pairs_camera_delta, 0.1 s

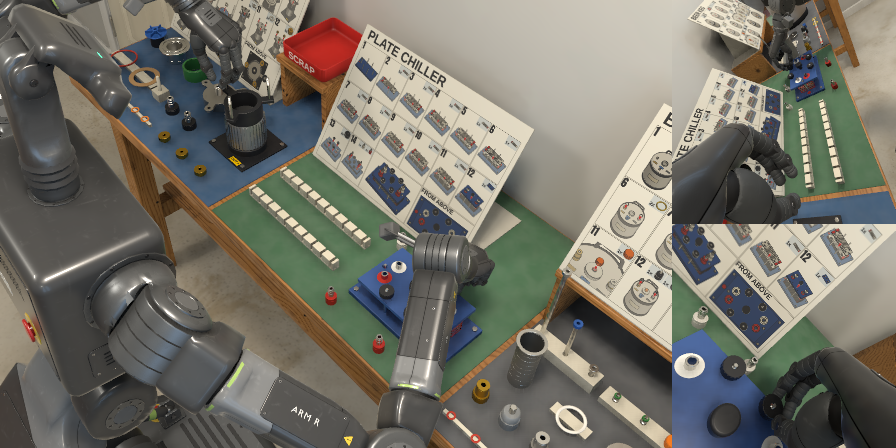R 201 109 1279, 0 67 74, 59 -60 54, 4, tips 12 36 122, 23 62 125, 6 48 120, -10 43 56, -22 41 51. L -216 -269 1364, 0 67 74, -87 -37 33, 14, tips 15 -32 124, 24 -61 126, 6 -61 125, -10 -40 66, -21 -39 59. Base. Camera 1103, 0 -67 -75

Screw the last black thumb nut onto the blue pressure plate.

R: position x=-8 y=-5 z=+2 rotation rx=+0.0 ry=+0.9 rz=+1.9 grip=-4 thumb thumb_x=+17 thumb_y=+25 thumb_z=-12 index index_x=-3 index_y=-19 index_z=-8 middle middle_x=+0 middle_y=-2 middle_z=-1 ring ring_x=+0 ring_y=+0 ring_z=+0 little little_x=+0 little_y=+0 little_z=+0 | L: position x=-1 y=+0 z=+0 rotation rx=-0.1 ry=+0.1 rz=-0.1 thumb thumb_x=+0 thumb_y=+0 thumb_z=+0 index index_x=+0 index_y=+0 index_z=+0 middle middle_x=+0 middle_y=+1 middle_z=+0 ring ring_x=+0 ring_y=+0 ring_z=+0 little little_x=+0 little_y=+0 little_z=+0 | base forward=+0 left=+0 turn_left=+0.0
